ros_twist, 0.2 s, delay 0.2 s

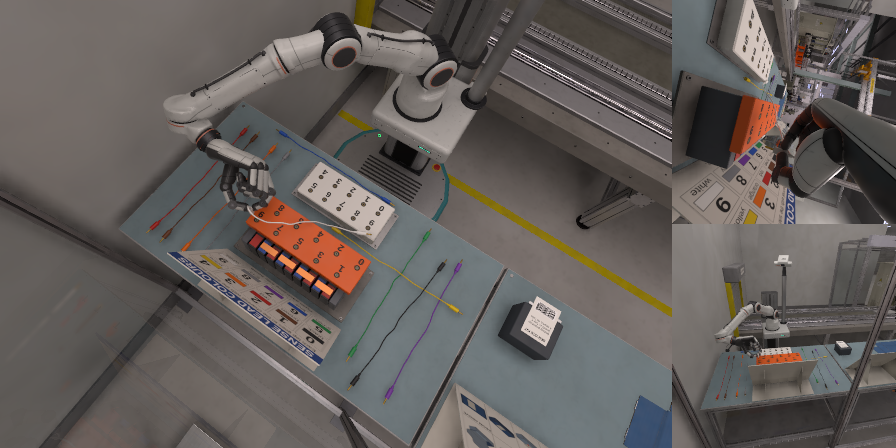R 723 -177 199, 70 58 -43, -62 78 5, 0, tips 25 50 155, 26 77 157, 10 62 94, -14 59 83, -31 58 75. Base. Camera 942 165 1113, -32 -14 -94, -54 84 5

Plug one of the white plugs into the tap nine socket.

twist: {linear: {x: 0.000, y: 0.000, z: 0.000}, angular: {x: 0.00, y: 0.00, z: 0.00}}
gripper: {position: 0.000}
thumb: {thumb_x: 0.000, thumb_y: 0.000, thumb_z: 0.000}
index: {index_x: 0.000, index_y: 0.000, index_z: 0.000}
middle: {middle_x: 0.000, middle_y: 0.000, middle_z: 0.000}
ring: {ring_x: 0.000, ring_y: 0.000, ring_z: 0.000}
little: {little_x: 0.000, little_y: 0.000, little_z: 0.000}
cmd_vel: {linear: {x: 0.000, y: 0.000}, angular: {z: 0.00}}
